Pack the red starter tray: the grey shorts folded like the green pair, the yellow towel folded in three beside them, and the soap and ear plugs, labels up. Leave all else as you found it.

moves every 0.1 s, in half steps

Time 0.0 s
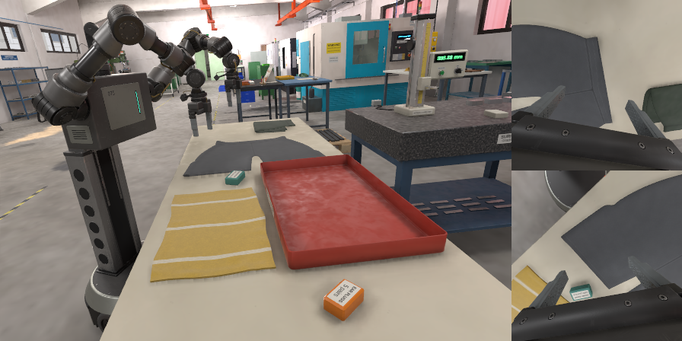C520 R441567566500600500533500594110e397465528 L469555664500600500533500594110e421470701

hold
E491499
E468497
E436494
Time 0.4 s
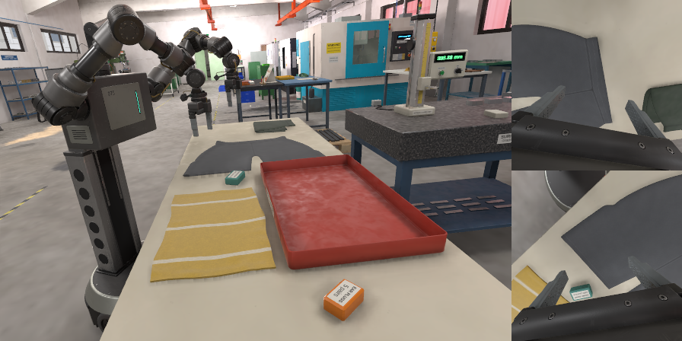C520 R441567566500600500533500594110e397465528 L469555664500600500533500594110e421470701

E402491
E375488
E360487
E358487
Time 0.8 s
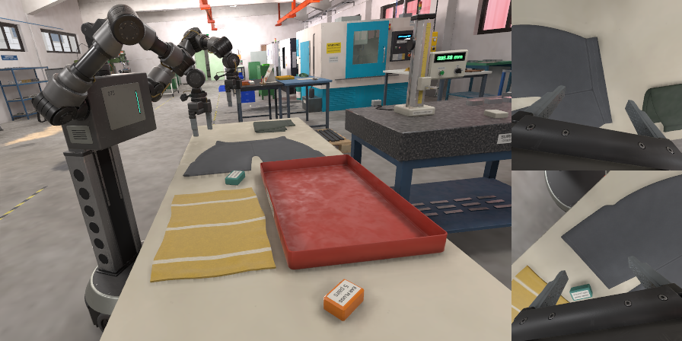C520 R441567566500600500533500594110e397465528 L469555664500600500533500594110e421470701

E370488
E396490
E432493
hold
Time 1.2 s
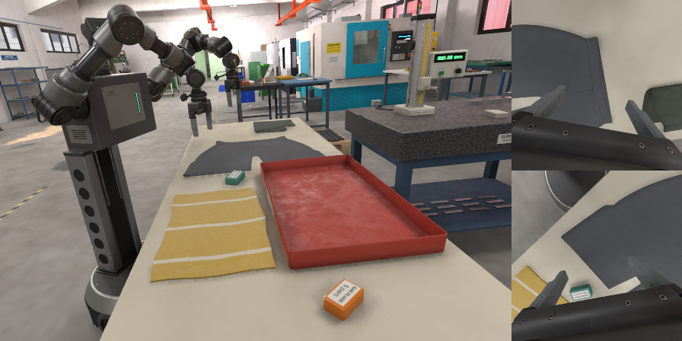C520 R441567566500600500533500594110e397465528 L469554664500600500533500594110e421470701

hold
hold
hold
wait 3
E512507
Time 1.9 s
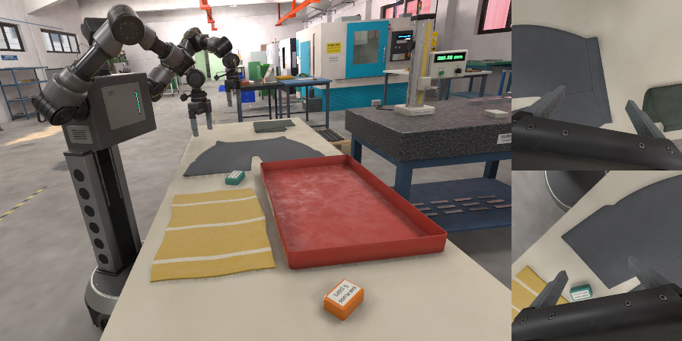C520 R441567566500600500533500594110e397465528 L469555664500600500533500594110e421470701

E538522
E569539
E590550
E589549
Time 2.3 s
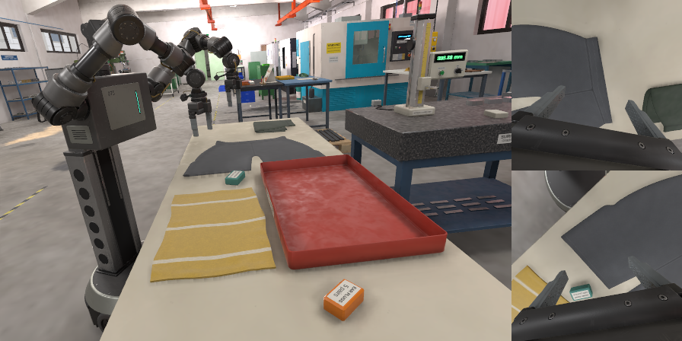C520 R441567566500600500533500594110e397465528 L469555664500600500533500594110e421470701

E566536
hold
hold
hold
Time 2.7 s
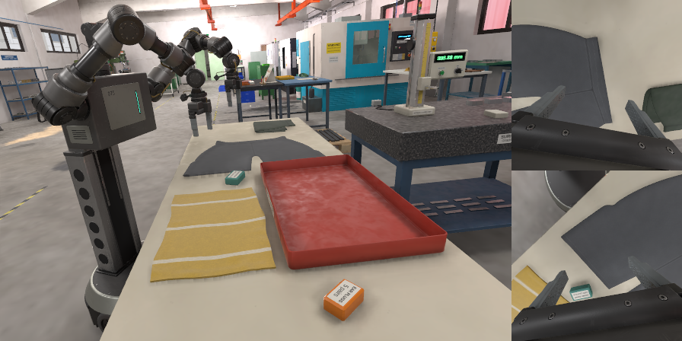C520 R441567566500600500533500594110e397465528 L469555664500600500533500594110e421470701

hold
hold
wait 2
B502500505
B505500515
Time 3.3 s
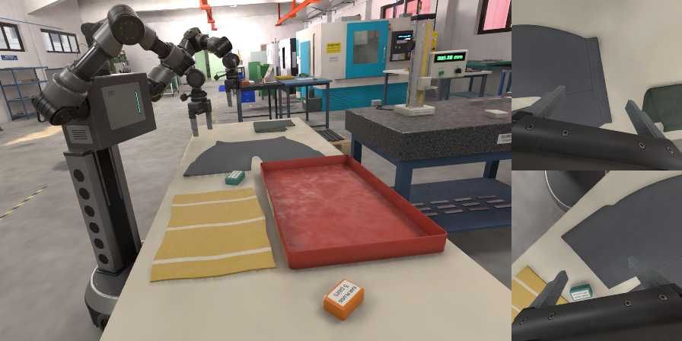C520 R441567567500600500533500594110e398465528 L469554664500600500533500594110e421470701

B509500529
L501502504 B514501543
R501500504 B518501555
R501500504 L499500504 B522501565
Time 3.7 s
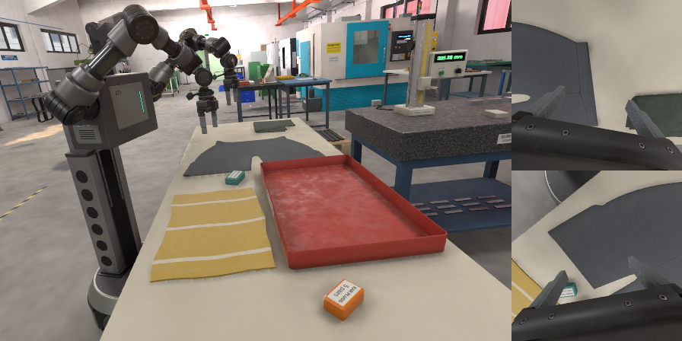C520 R447567576500600500524500597110e410465535 L466554676500600500524500597110e412470709

B524501570
R500500500 B526502577
B525502577
R498500502 B525502575
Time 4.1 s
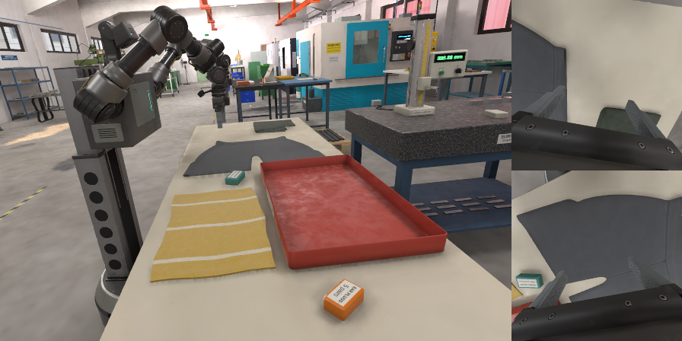C520 R459568602500600500500500600110e430465551 L453554703500600500500500600110e394470722

B524502570
B522501565
L500500498 B518501555
B514501544
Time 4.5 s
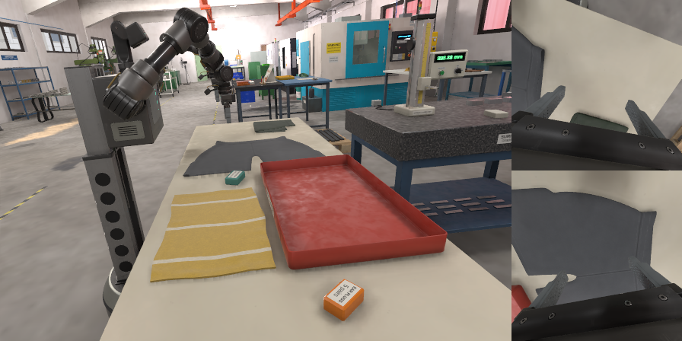C520 R462568622500600500483500599110e444465569 L440555721500600500483500599110e377470730

R498498498 B510501531
R499498496 L499498496 B506500518
L503498497
R501500494
